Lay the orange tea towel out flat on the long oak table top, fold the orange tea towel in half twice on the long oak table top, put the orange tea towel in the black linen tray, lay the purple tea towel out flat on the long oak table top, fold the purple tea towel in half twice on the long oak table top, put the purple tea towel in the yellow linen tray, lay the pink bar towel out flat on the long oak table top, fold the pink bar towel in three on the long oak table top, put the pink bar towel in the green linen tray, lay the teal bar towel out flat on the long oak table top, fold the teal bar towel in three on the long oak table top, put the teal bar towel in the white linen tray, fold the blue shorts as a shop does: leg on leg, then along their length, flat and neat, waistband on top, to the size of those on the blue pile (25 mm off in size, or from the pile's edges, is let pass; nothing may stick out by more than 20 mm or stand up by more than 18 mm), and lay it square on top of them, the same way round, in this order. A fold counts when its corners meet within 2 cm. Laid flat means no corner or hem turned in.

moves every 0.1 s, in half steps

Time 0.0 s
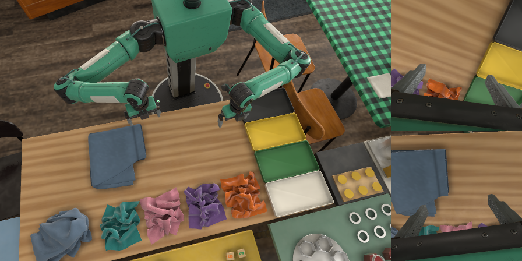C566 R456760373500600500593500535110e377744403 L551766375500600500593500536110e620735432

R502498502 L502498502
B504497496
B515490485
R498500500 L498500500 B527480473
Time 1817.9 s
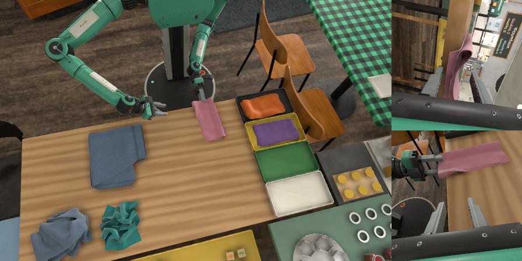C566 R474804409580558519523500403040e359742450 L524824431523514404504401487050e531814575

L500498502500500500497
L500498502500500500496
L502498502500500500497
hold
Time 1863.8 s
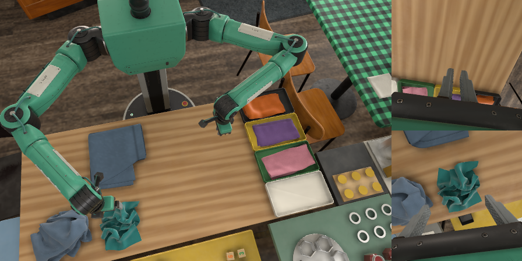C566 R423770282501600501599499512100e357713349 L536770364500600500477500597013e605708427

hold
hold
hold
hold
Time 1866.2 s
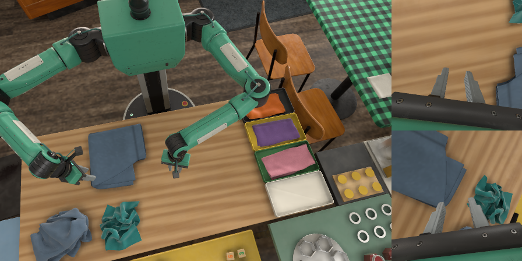C566 R404768316536593510569480430042e319719377 L487789325491598484402494516030e568720386

R496498522511518495500 L463524468499480528500
R496498522513518495500 L463524468499480528500
R498498524513518495500e491496513 L463524468501480526500
R498498524511518495500 L465522468501480526500
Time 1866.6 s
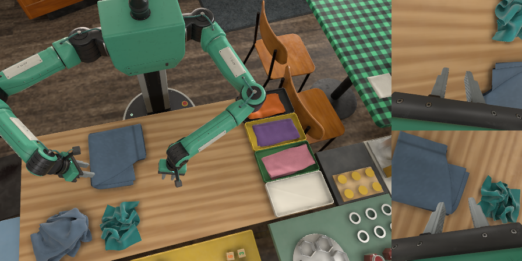C566 R403768320541590512558484420042e316719381 L478795317474595483403474501030e566730385

R498496522511518495500 L467518469499480528500
R498498524511518495500 L467518467499480528500
R498498522511518495500 L465520466501480526500e480538496
R496498522511518495500 L463520464499480526500e476538496
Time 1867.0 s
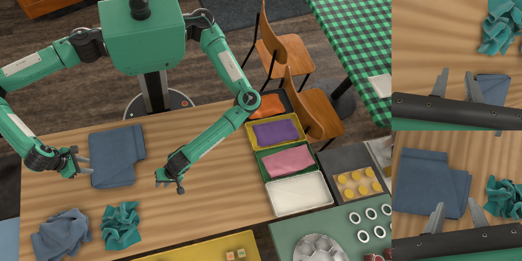C566 R402768325547588513546489412042e313720385 L471799310459589479411456487030e562738384

R496498522511518495500 L463520464499480528500e476542498
R496498522511518495500 L465520466499480528500
R498498524511518495500 L467520465501480526500
R496496522511520495500 L467520465501480526500
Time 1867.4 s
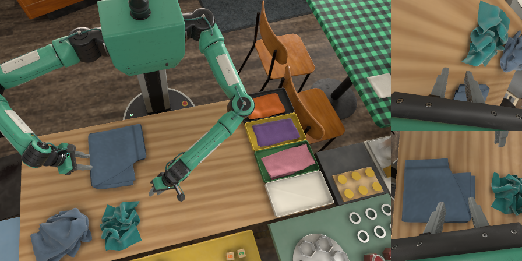C566 R401768329552585513533495406042e309720390 L463804301446579473425440474030e557747384

R496496522513518495500 L467518465499480528500
R498496520511516495500 L467522467499480526500
R499498512506510497500 L468530475498488520500
R499498506502504498500 L468540483495496512500
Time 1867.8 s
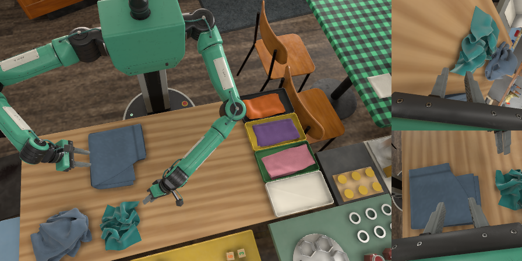C566 R400767332555582513523500403042e307720394 L455810295437569466439428467030e551756384

R502498504 L467544485493500507500
L469544487495500508500
L482528494
hold
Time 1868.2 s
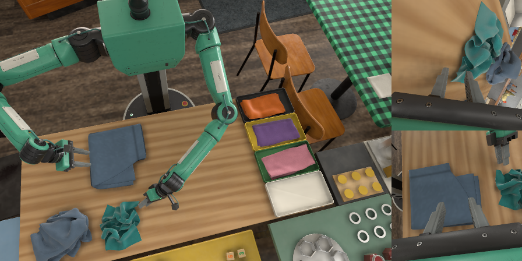C566 R400767332556582513523500403042e307720394 L450818292434566465442425468030e543764385

hold
hold
L500498502
hold
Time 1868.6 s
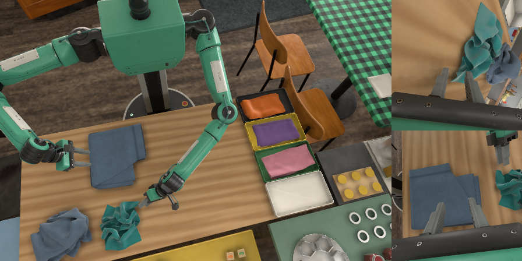C566 R400767332556582513523500403042e307720394 L450818292434566464442425468030e543764385

L497498506
L497500512
L495502514
L492502515
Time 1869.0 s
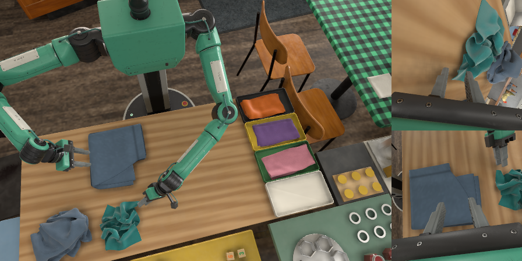C566 R400767332556582513523500403042e307720394 L449819294434566464442425468030e543764385

L490502515
L492504515
L492504517
L492504515
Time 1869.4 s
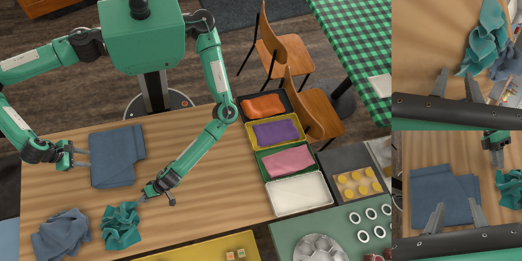C566 R400767332556582513523500403042e307720394 L447820297434566464442425468030e544764385

L491502511
L490500503
L488498497
L486498495
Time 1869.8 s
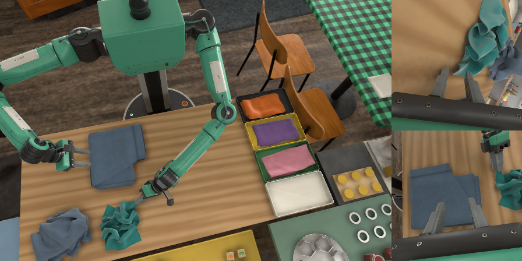C566 R400767332556582513523500403042e307720394 L444820297434566464442425468030e542764385

L484498494
L486498495
L486498495
L484496494
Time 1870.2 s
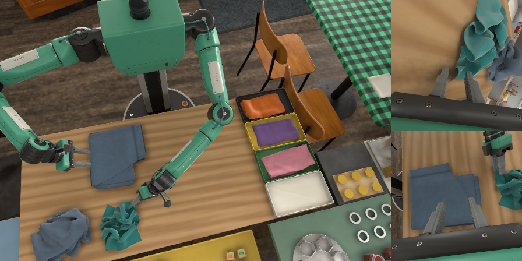C566 R400767332556582513523500403042e307720394 L441820295434566464442425468030e538764384

L488496497
hold
hold
hold
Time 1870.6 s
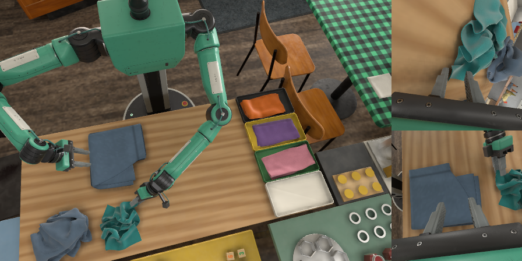C566 R400767332556582513523500403042e307720394 L440820294434566464442425468030e536764383

L502498502
L502498502498500502497
L500498502498500502508
L502498502500500500497
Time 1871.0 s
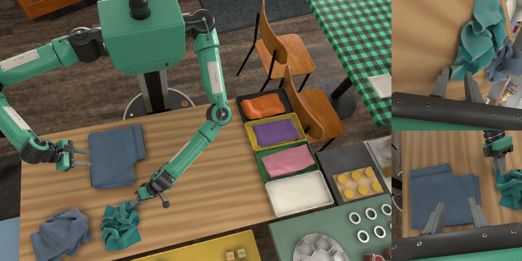C566 R400767332556582513523500403042e307720394 L440820294434565464442424469028e536765384

hold
L502496504500500500497
L500496504
L502496502500500500497
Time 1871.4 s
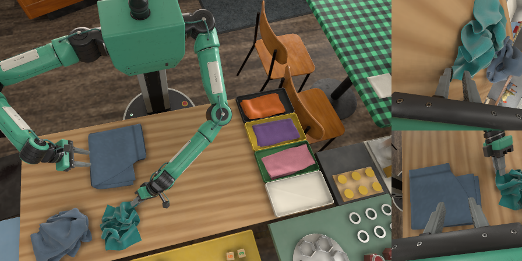C566 R400767332556582513523500403042e307720394 L440820294434566464442425469019e536765384

L502498502
L502498502500500500497
hold
L500496504500500500497
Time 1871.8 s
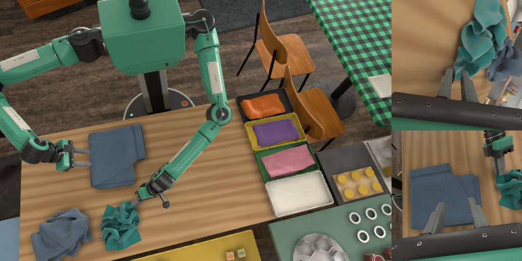C566 R400767332556582513523500403042e307720394 L440820294434566464442425469013e536765383

hold
L502498502500500500497
L502498502
L502498502498500500497
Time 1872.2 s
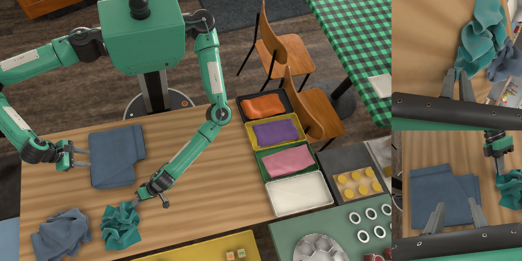C566 R400767332556582513523500403042e307720394 L440820294434566464442425468003e536765383

hold
L502498504500500500497
hold
hold
hold
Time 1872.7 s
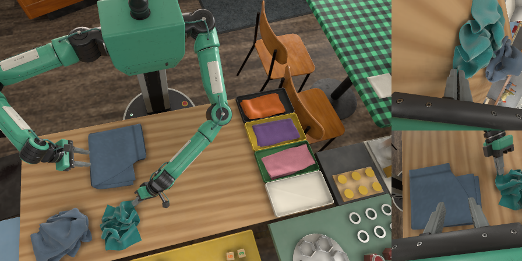C566 R400767332556582513523500403042e307720394 L440819294433565464443424469002e537765384

hold
L504502502502500498504
hold
L502504504500500498500
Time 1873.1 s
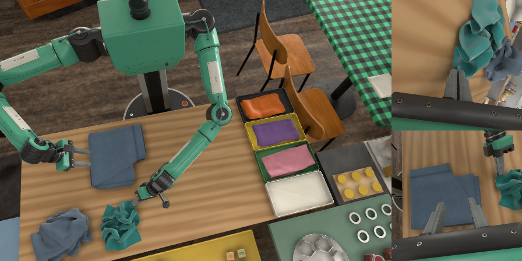C566 R400767332556582513523500403042e307720394 L440819294433565464443424469002e536765384

L502504504
hold
hold
hold
L502482502505500492500
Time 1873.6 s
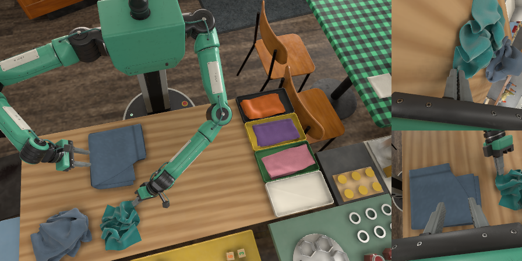C566 R400767332556582513523500403042e307720394 L440819294434566464442424469002e537765384

L502462502507500487500
L502452500510500483500
L502452502510500485500
L504448500508500485500
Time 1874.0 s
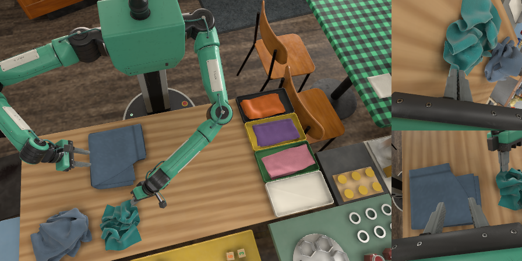C566 R400767332556582513523500403042e307720394 L440810294442575468434434464002e536755379

L506450501508500485500
R502498502 L506452503507500487500
L507452507507500489500
L509452509507500489500
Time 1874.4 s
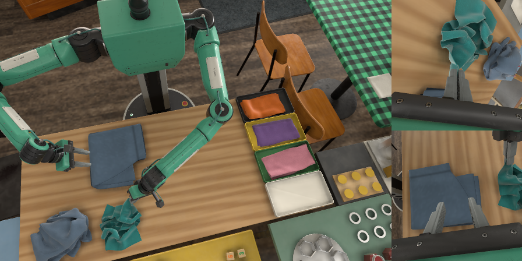C566 R400767332556582513523500403042e307720394 L441800294449582472428442461002e535745376

L509450509507500489500
L509450509505500488500
L509452507505500488500
L509452507505500490500
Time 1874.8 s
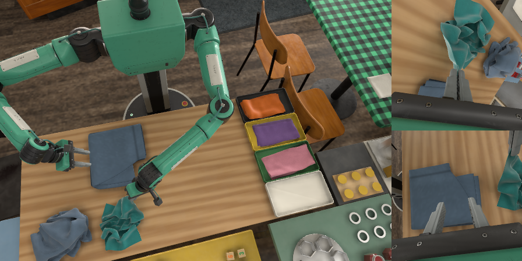C566 R400767332556582513523500403042e307720394 L443790295457587476424450459002e534736374

L509450507507500491500
L511450507507500489500
L510450505505500488500
L508450505505500488500
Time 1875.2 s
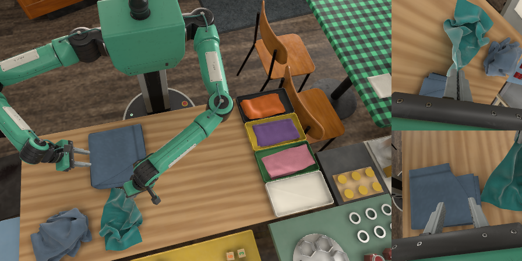C566 R400767332556582513523500403042e307720394 L445780296464591480420458457002e532728373

L509448507507502489500
L513450509505504490500
L515454514505506490500
L517456514505508488500
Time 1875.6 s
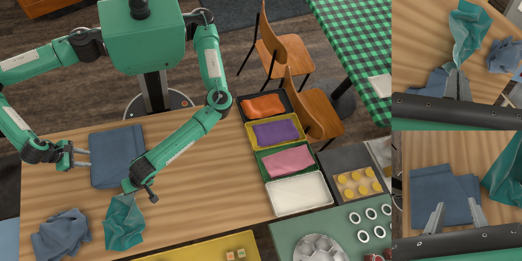C566 R400767332556582513523500403042e307720394 L447770298470594485416467458002e530721372

L517452514505508490500
L517452516503508490500
L518450520503508490500
L516452520505508488500
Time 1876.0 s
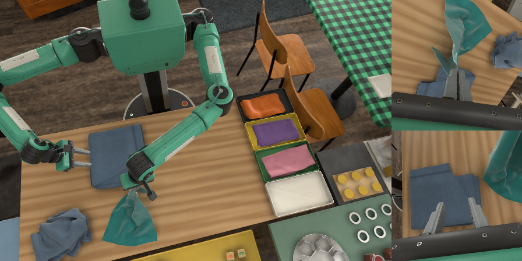C566 R400767332556582513523500403042e307720394 L451759301477597489411474462002e530714373

L516452518505508488500
L515452516505506490500
L517450516505506490500
L518450518505508490500
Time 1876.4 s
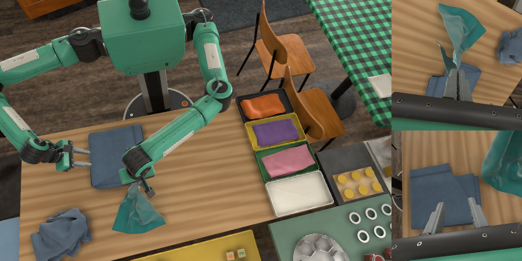C566 R400767332556582513523500403042e307720394 L454749304484598494408482466002e529707373

L518454520505510490500
L522456524503514490500
L525460529501520490500
L529462531501524490500
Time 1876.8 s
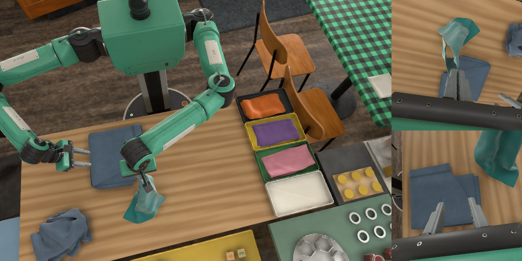C566 R400767332556582513523500403042e307720394 L459741308490599497403490477002e530701374

L531462531503524490500
L531462531503522490500
L529462533501522490500
L529460533501524490500
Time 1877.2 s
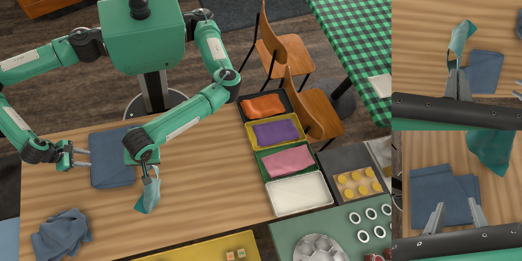C566 R400767332556582513523500403042e307720394 L465733315497600499400497494002e534696376

L529460529501522492500
L518474520503514494500
hold
hold
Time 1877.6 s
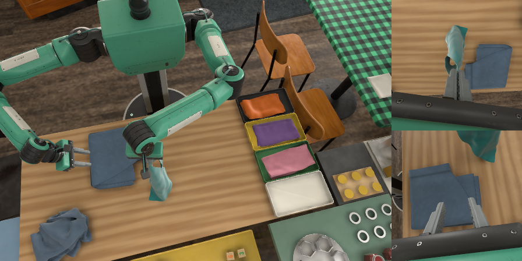C566 R400767332556582513523500403042e307720394 L468729317501600500400501503002e536692378

hold
hold
hold
L504498504
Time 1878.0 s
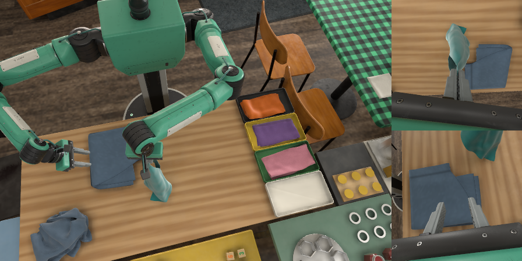C566 R400767332556582513523500403042e307720394 L468729317501600500400501503002e536692378

L506496505
hold
hold
L502498504
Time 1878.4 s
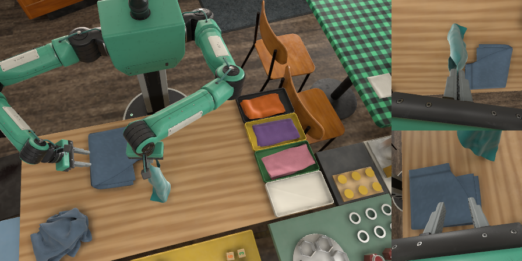C566 R400767332556582513523500403042e307720394 L468728318501600500400501503002e537692378

hold
hold
hold
hold
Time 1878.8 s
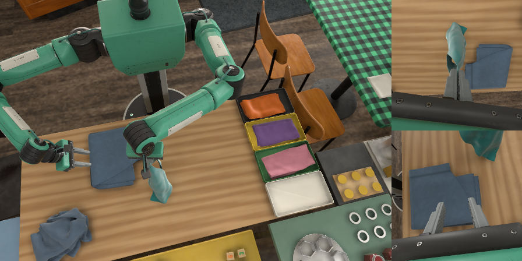C566 R400767332556582513523500403042e307720394 L468728318501600500400501503002e537692378

R502496502 L502496504
R502486502e502490496 L502488504e496490500
R502472504e502474496 L502474502e496474500
R502458504e502460496 L502458502e496462500
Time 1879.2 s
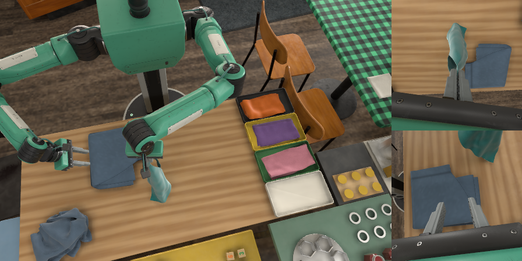C566 R400764332556582513523500403042e307718394 L468725317501600500400501503002e537689378

R502450504e502454496 L502448504e494456499
R502440502e503452494 L502440504e494452499
R502444502e503454494 L502444504e494452499
R502448502e503454494 L502450504e494454499
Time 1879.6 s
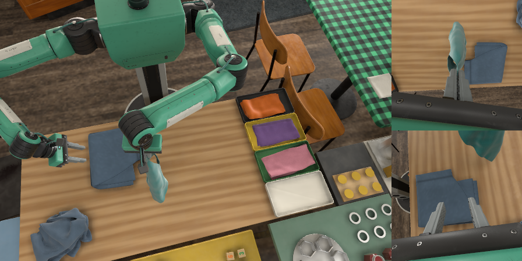C566 R400752332556582513523500403042e307708394 L468713318500600500400500503002e537679378

R502456502e502456496 L502456502e496458498
R502456502e502456496 L502456502e496460498
R502454502e502456496 L502452504e496458498
R502452504e502454496 L502452504e496456500
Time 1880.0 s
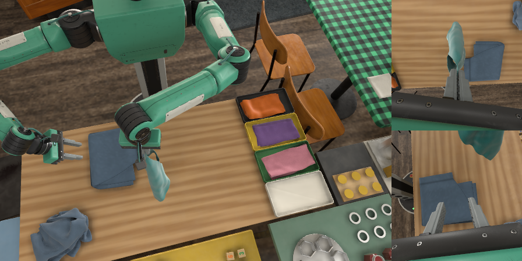C566 R400742332556582513523500403042e307698394 L468703318500600500400500503002e537669378

R502454504e502454496 L504454504e496458498
R502462502e502456496 L504464504e498462498
R502478502e503470494 L502478502e498476498
hold
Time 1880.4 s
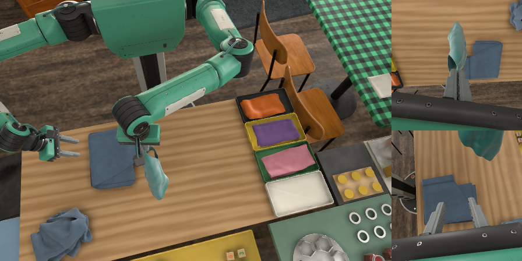C566 R400736332556582513523500403042e307689394 L468697318501600500400501503002e537661378

hold
hold
hold
R502494504
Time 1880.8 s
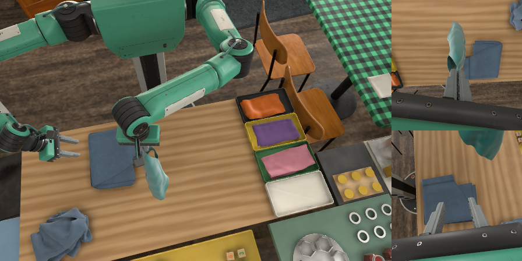C566 R400736332556582513523500403042e307689394 L468697318501600500400501503002e537661378

hold
hold
hold
hold
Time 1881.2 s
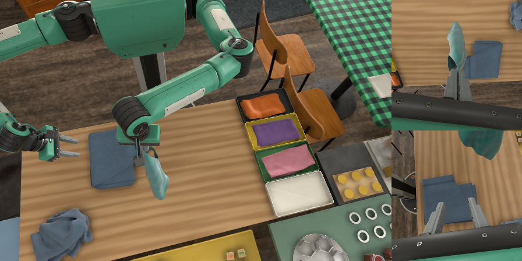C566 R400736332556582513523500403042e307689394 L468697318501600500400501503002e537661378

hold
hold
hold
hold
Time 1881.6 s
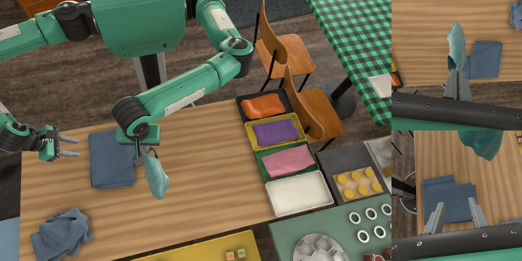C566 R400736332556582513523500403042e307689394 L468697318501600500400501503002e537661378

hold
hold
hold
hold
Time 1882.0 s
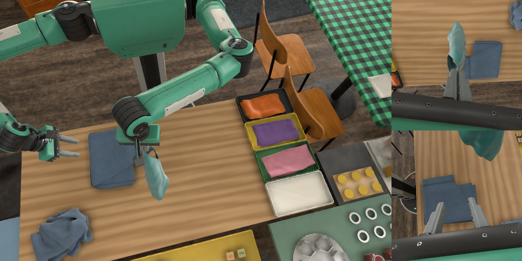C566 R400736332556582513523500403042e307689394 L468697318501600500400501503002e537661378

hold
hold
hold
hold
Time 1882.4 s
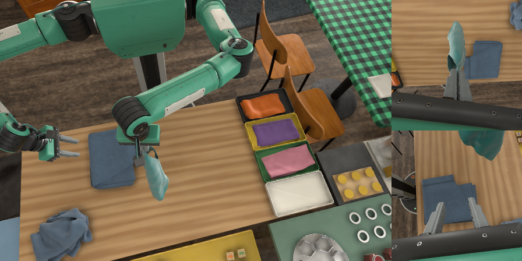C566 R400736332556582513523500403042e307689394 L468697318501600500400501503002e537661378

hold
hold
hold
hold
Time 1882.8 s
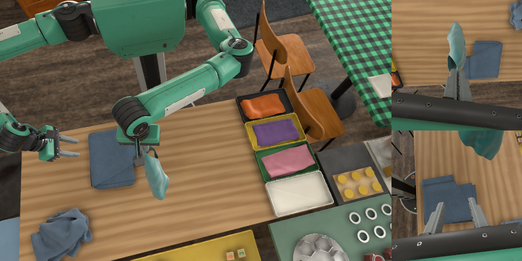C566 R400736332556582513523500403042e307689394 L468697318501600500400501503002e537661378

hold
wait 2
R516510506503500490500 L513496515498506500500
R529524509504500482500 L524496526498514502500
R535530511504500478500 L531496531500516502500
